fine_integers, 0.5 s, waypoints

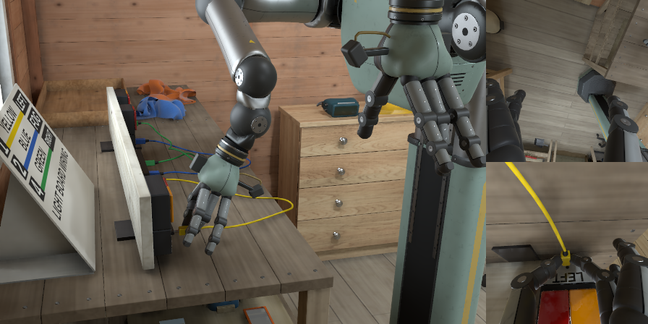R 573 58 55, 51 -5 -86, 10 99 1, 9, tips 0 -16 144, 23 78 145, 0 11 147, -23 78 145. L 435 470 325, 0 0 -100, 0 -100 0, 126, tips 0 76 145, 23 -101 130, 0 -74 147, -23 -101 130. Base. Camera 889 1013 541, -38 -86 -34, -92 40 1
57341,5843,5484,1380,26033,-278,862,0,-1567,14449,2303,7765,14476,0,1065,14665,-2303,7776,14545,43503,46990,32484,31395,-1,-30,12610,0,7553,14500,2303,-10130,13042,0,-7409,14653,-2303,-10130,13042,0,0,0

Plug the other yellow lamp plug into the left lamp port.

58228,5819,5533,1254,26018,-247,0,0,-599,14099,2303,7775,14468,0,-478,14016,-2303,7766,14552,43501,47003,32477,31408,-3,-9,12610,0,7574,14486,2303,-10304,12875,0,-7410,14652,-2303,-10304,12875,-4,1,-1
